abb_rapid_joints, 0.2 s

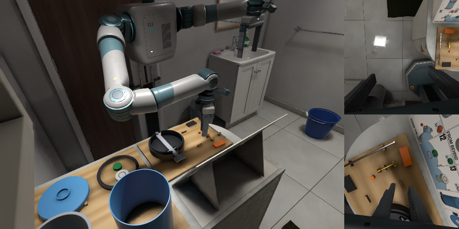R joints 62 29 -75 106 -113 97 24, 546 -104 105, -1 0 -100, 76 -65 0, 31. L joints 97 53 -78 121 -77 103 -110, 495 270 378, 0 0 -100, 1 -100 0, 128. Torso joints 801. Base. Camera 968 -635 655, -64 53 -56, 66 75 -5
T_ROB_R: MoveAbsJ [61.8,28.6,-75.4,106.5,-113.3,97.2,23.8], vmax, fine, tool0;
T_ROB_R: g_MoveTo 31.4;
T_ROB_L: MoveAbsJ [97.3,53.3,-78.2,121.5,-77.1,102.8,-109.7], vmax, fine, tool0;
T_ROB_L: g_MoveTo 128.0;
Set_torso [800.8];
Set_base [0.0,0.0,0.0];

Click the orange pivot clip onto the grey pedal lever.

T_ROB_R: MoveAbsJ [64.6,20.9,-79.4,94.2,-113.6,92.4,-1.0], vmax, fine, tool0;
T_ROB_L: MoveAbsJ [97.3,53.4,-78.2,121.5,-77.0,102.7,-109.7], vmax, fine, tool0;
Set_base [0.0,0.1,0.0];
